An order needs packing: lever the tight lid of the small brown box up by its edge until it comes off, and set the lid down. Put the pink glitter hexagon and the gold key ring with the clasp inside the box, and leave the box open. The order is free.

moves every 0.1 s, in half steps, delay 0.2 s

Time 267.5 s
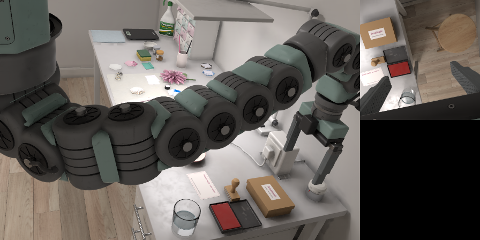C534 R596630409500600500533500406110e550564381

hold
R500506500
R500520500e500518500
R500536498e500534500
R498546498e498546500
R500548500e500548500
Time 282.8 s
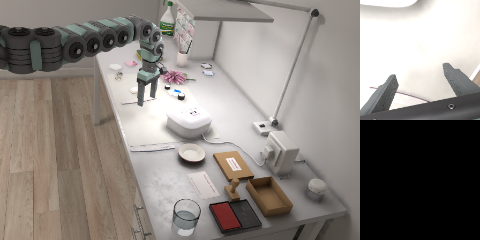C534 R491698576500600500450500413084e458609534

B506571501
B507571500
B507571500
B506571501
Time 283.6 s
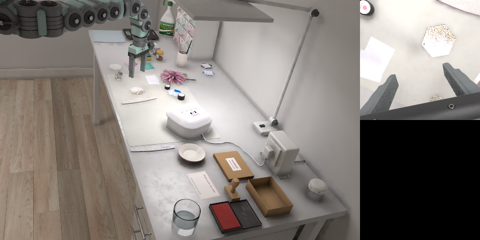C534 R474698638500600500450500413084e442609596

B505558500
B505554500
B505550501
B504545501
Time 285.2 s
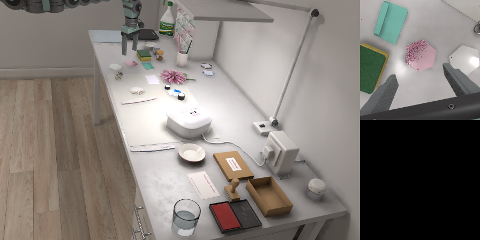C534 R457698696500600500451500413084e426609654

R512522489500532500500
R517532484500546500500
R517538486502550500500
R514546489502538500500
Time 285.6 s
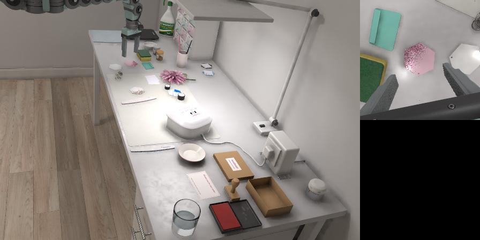C534 R459700695500600500441499419084e426610653

R506548492500520500500
R500538498
R500526500500502498476
R500512502
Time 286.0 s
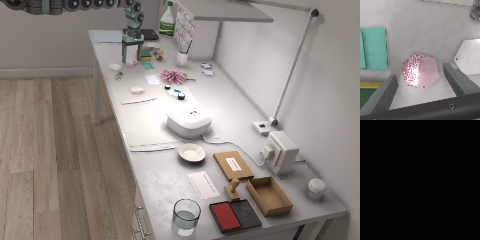C534 R461710692499600500421499439084e428616653

R500504502
hold
hold
hold
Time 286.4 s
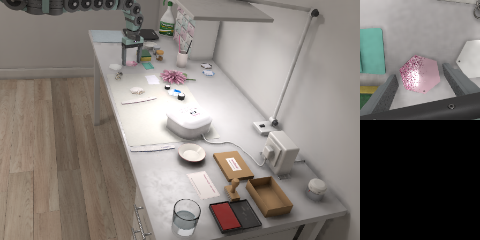C534 R461713692500600500421500439083e428618653

hold
hold
R500486500
R500466500500498500494
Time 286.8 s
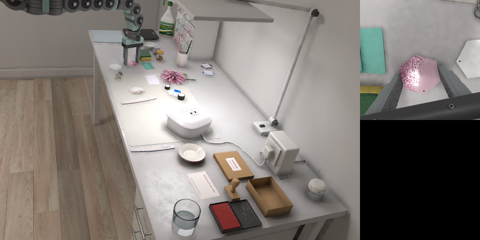C534 R462713692500600500421500439065e428618653

R503440497500496500500
R509428486500494502500
R527436457498480502500
R543456427498464502500
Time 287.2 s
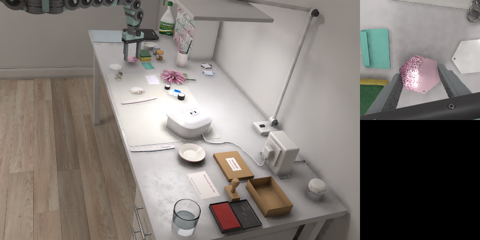C534 R462704692501600500422501438065e428613652

R552474411500456502500
R553480406500454502500
R553482408498454502500
R553482408498456500500
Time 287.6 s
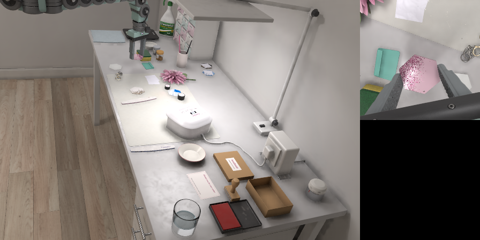C534 R471695676500600500441501419065e432606640

R551482409500456500500
R548484413500458500500
R542486429500466500500
R532490450498474500500
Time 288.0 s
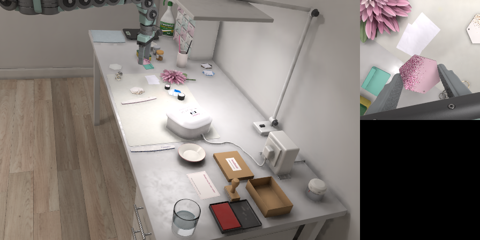C534 R482691656500600500471500404065e438604626

R517494474498486500500
hold
hold
hold
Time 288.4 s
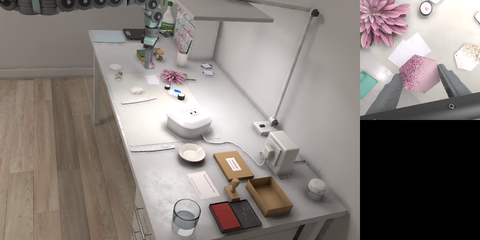C534 R487689647499600500486500401065e442603619

B500499500
B499495500
B498489500
R501500496 B496480500
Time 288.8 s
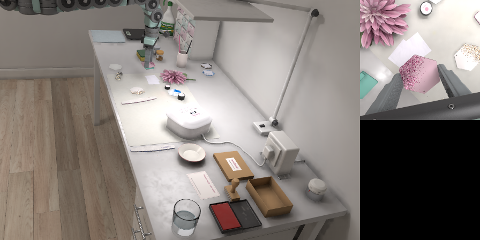C534 R487689647500600500486500401065e442602619

B495472499
B494464499
B492458500
B491452500
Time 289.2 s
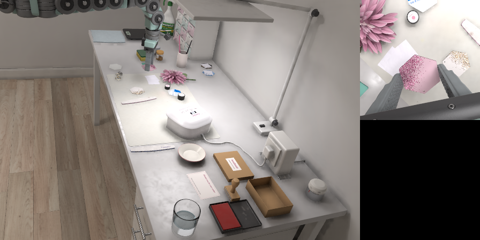C534 R489689637500600500486500401065e444602611

B490446499
B490441499
B489437499
B488435500
